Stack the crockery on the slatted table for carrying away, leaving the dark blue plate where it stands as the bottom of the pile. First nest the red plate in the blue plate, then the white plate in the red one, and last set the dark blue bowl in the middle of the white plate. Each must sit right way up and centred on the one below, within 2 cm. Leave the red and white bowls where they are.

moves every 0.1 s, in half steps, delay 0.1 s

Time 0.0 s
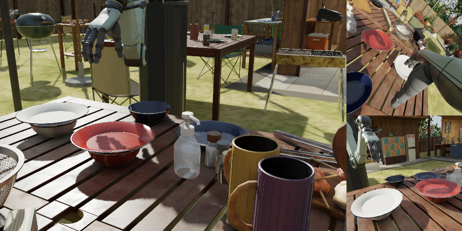C518 R443546559500600500451500413115t519487648i527625649m505626650r484626645e458558640

hold
R505502495498500502500t500503501i500497501m500496500r500496500
R510506485493498505500t500505501m500498500r500494500
R518514472485496508500t500515503i500492502m500496500
R527522457478494511500t500501500i500498500r500499500
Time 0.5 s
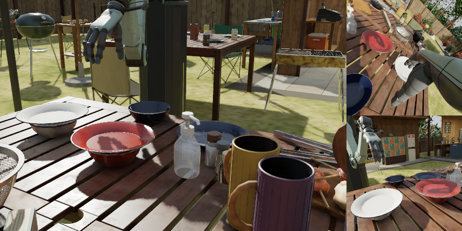C518 R445548556497600494452493413109t520494649i527621650m505623650r484621645e459559643

R536526447474494514500t500501500i500497500m500495500r500497500
R539532439469494516500t500501499i500496499m500493500r500494500
R543536432467492515500t500507500i500492500m500490500r500491500
R545540428468490513500t500510499i500490499m500489500r500490500
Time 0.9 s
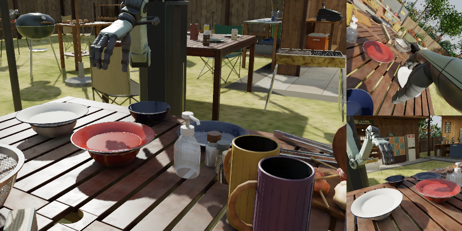C518 R453554542486595474459470414097t520498649i527614650m505615650r484615645e463561652

R548542424468490511500t500510500i500490500m500489500r500489500
R548544424470490512500t500510500i500490500m500489500r500489500
R546544424472490510500t500510500i500490500m500489500r500489500
R546546422474490508500t500510500i500489500m500489500r500489500
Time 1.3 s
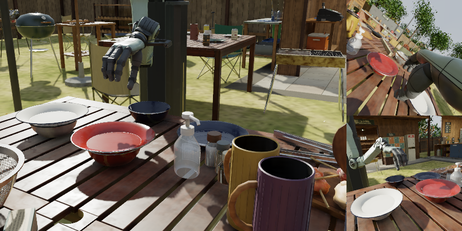C518 R463564524481586454468450420071t520511649i527601650m505601650r484601645e464561655

R544544426479490507500t500509500i500489500m500489500r500489500
R540540433483490504500t500509500i500489500m500490500r500494500
R530532448488492502500t500509500i500495500m500495500r500495500
R519522465492494501500t500502500i500496500m500497500r500496500
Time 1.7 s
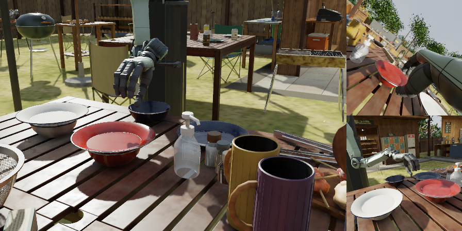C518 R471572509480579442475439425048t520522649i527588650m505589650r484591645e466560649

R511510479494496501500t500503500
R505502493t500505499i500495499m500497499
Rt501513498i500492499m500495499
R500500500t500502500i500499500m500499500
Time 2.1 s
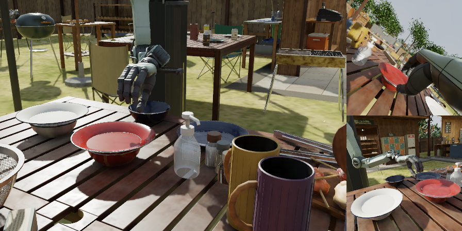C518 R473573506481578440477437426037t520528648i527583649m505586649r484588645e467560647

Rt500497501i500504501m500502501
R497508495496500499500t499494501m500503501
R495518491492500501500t500499500i501500500m500500501
R494530487489502504500t500502500i500498500m500499500r500496500
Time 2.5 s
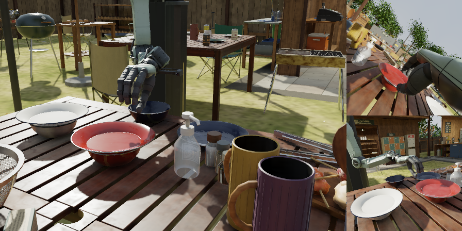C518 R473575505481576438477435428042t520526649i527587650m505587650r484588645e466560647

R493536481485502506500t500508499i500495499m500498499
R491540476485500506500t500502500i500498500m500497500r500499500
R490542474487498504500t500501500i500499500m500499500r500497500
R490538472t500507498i500495499m500497499
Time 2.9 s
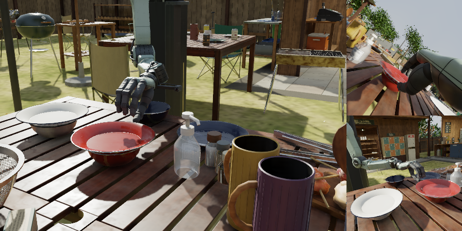C518 R471583500478568430480427435034t520530649i527583650m505584650r484585645e467559644

R492530474496500499500t500499500i500499500m500499500r500499500
R493520479t500502500i500499500m500499500r500499500
R498512490500500500500t501509498i500495499m500497499
Rt500499500i500500501m500498500
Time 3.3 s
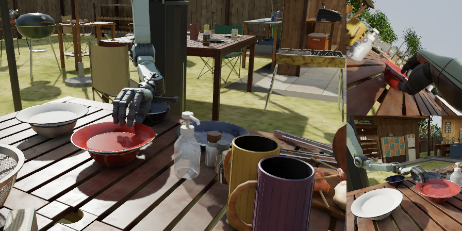C518 R469589495478567429480426436028t520534648i527580650m505583649r484582645e467557640

Rt500497501i500501501
R500498500i500503501
Rt500498501i500498500r500499500
Rt500503500i500494499m500496500r500495500
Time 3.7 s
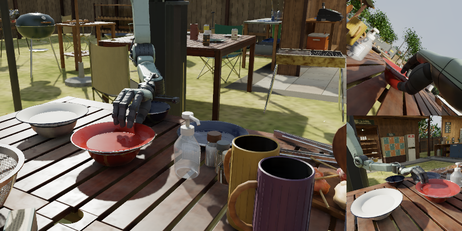C518 R469589495478567429480426436030t520532649i527580650m505581650r484582645e467557640

Rt500505500i500494500m500495500
Rt500505500i500494500m500495500r500495500
Rt500504500i500495500m500495500r500495500
Rt500504500i500494500m500495500r500495500
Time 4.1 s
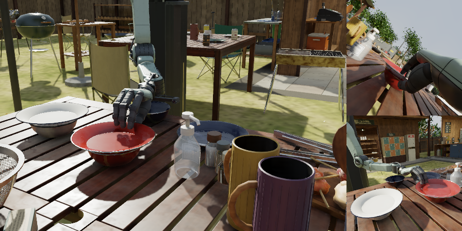C518 R469589495478567429480426436018t520537649i527573650m505575650r484576645e467557640

Rt500504500i500494500m500495500r500495500
Rt500504500i500494500m500495500r500495500
Rt500505500i500499499m500495500r500495500
Rt499505500i500500499m500495500r500495500
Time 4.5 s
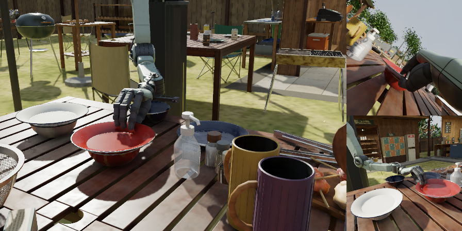C518 R469588495478567429480426436008t520542649i527568651m505569650r484570646e467557639

Rt499505500m500495500r500500499
Rt500505500m500495500r500501499
Rt500505500m500496500
Rt500502499i500499500m500499499
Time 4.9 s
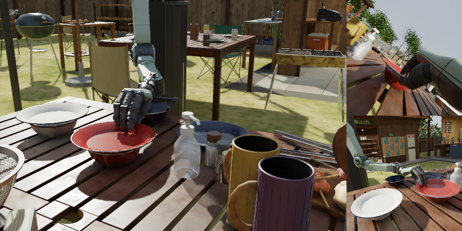C518 R469588495478567429480426436001t519547649i528569650m505565651r484570645e467557639

Rt501513494i499492497m500496497r500499500
Rt503525488i499485494m501492495r500497499
Rt504532484i499481492m501489494r500496498
Rt504530486r501495498
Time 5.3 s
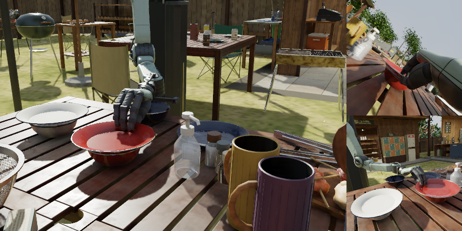C518 R469589495478567429480426436000t520550647i527567649m506565649r484570645e467557640

Ri499483493
Rm500490495r501497499
Rr500497499
R500498500
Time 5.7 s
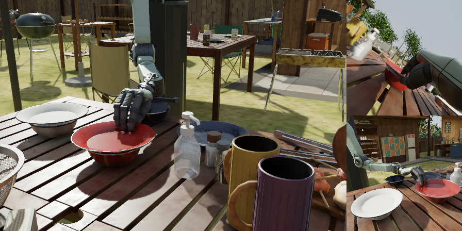C518 R469589495478567429480426436000t520550647i526567649m505565649r484569645e467557640

R500484502498500500500
R500464502494500501500
R501440504490500502500
R503422509487500504500
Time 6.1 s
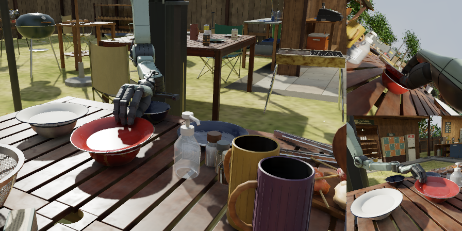C518 R469581496477563426481423440000t520551647i526568650m505564649r484569644e467558641

R508412513487500506500i500481492r500497499
R518410517485498504500
R540424528485492504500t503526487i500478490
R561446539490488502500
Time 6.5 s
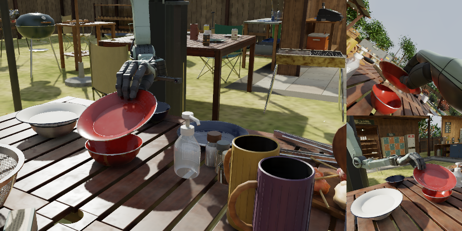C518 R474562500478555420485417447000t520552647i525569650m505565650r484568644e467560647

R578466548494486501500
R587486552498484502500
R589502554498482502500
R589510554498480500500t502526488
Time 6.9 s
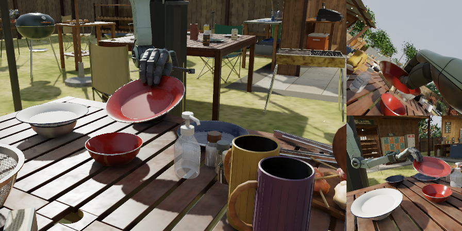C518 R493558511487553416492415447000t520552646i524569650m505564649r484568644e467561655

R589518552500480500500
R589522552500482500500
R587526552500482500500
R586528549500482500500
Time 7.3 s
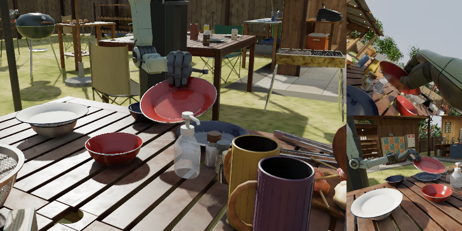C518 R513563523498554416499416446000t520552647i524569650m505564649r484568644e467562661

R582532547502482498500
R574530544502484498500t501525488i502477490
R556522533500488500500
R535516521500492500500
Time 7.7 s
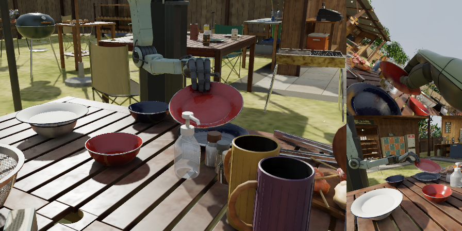C518 R529569532507555417505416446000t520552647i524569650m505564649r484568644e467562664

R517508511500494500500
hold
R500498500
Rt500525489r500497499
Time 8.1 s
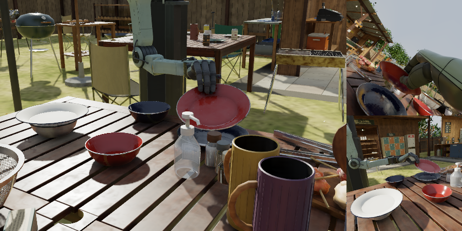C518 R532570533509555417506416445000t520552647i523569650m505564649r484568644e467562664

R500498500498500500500
hold
R500504500
R500516500
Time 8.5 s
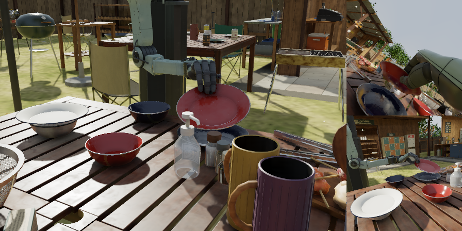C518 R532571533509555417506416446000t520552647i523569650m505564649r484567644e467562664

R500532498t499525488i503476489
R501546496
R500554498502500500500
R500550502508500501500t496525488i497480491
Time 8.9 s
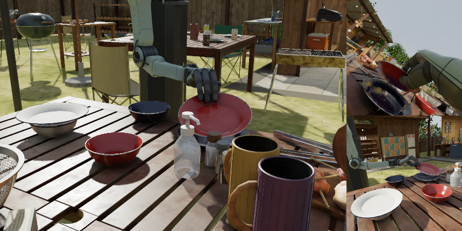C518 R532580533509555417506417445000t521551647i531568650m505564649r483569645e467562663

R499542504512500502500i496482492r501495498
R501534504516500500500
R499526504516500500500i498480491
R500518502512500502500
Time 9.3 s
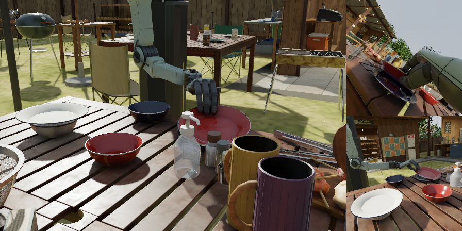C518 R532589534509564424507423436000t520551647i528568649m505564649r484568644e468562663

R500510502508500501500
hold
R500500500
hold
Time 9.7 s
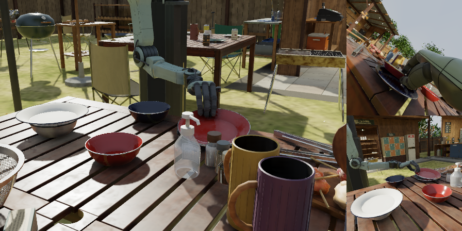C518 R532591534509567426508425434000t519550647i527567649m505564649r484568644e468562663

hold
Rt499515494i500489496m501495498r500498499
Rt500501500i500499500m500499500r500499500
Rt500499500i500501500m500501500r500501500
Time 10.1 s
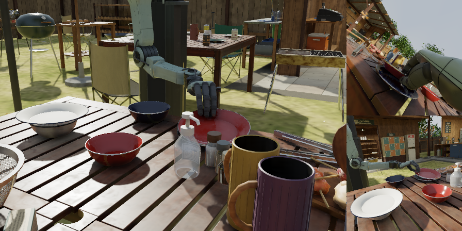C518 R532591534509567426508425434000t520549648i527568649m505564650r484568644e468562663

hold
Rt500501499i500501499m500501499r500502500
Rt500501499i500502500m500502500
Rt500497499i500505500m500505500r500505500
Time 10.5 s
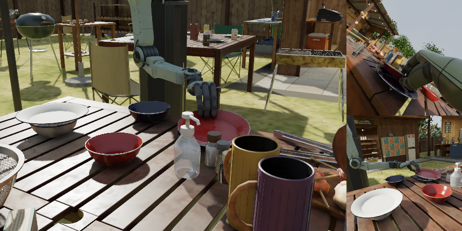C518 R532591534509567426507425434002t520547648i527569649m505566649r484570645e468562663

Rt500494500i500505501m500507501
Rt500492501r500503501
Rt500494501r500500501
R499500506t500496501i500499501
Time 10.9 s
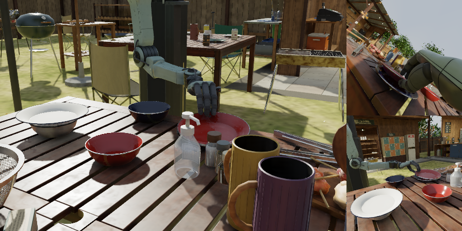C518 R532590534509567426507425434016t519538649i527574650m505573650r484574645e468562663

R498500516i500499500
R496498524
R496498528t500502500
R496498528t500503499
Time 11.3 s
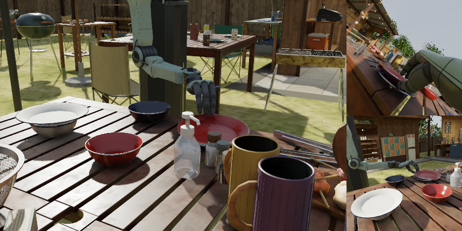C518 R531590539509567426507425434018t519536649i527573650m505573650r484573645e465563666

R498498524t500504499
R497500518
R499500508
hold
